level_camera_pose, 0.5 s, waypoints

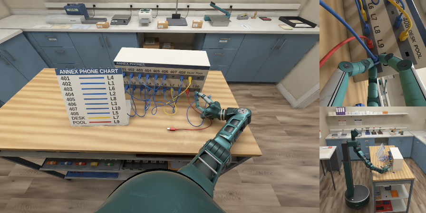R 219 513 509, -56 -7 83, 59 -74 33, 11, tips 0 -6 151, 18 10 155, -14 8 153. Base. Head 0 50. Camera 576, 0 77 64, 100 0 0
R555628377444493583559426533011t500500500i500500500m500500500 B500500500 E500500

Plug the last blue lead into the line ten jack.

R554629379446491583564431534000t500509495i484492493
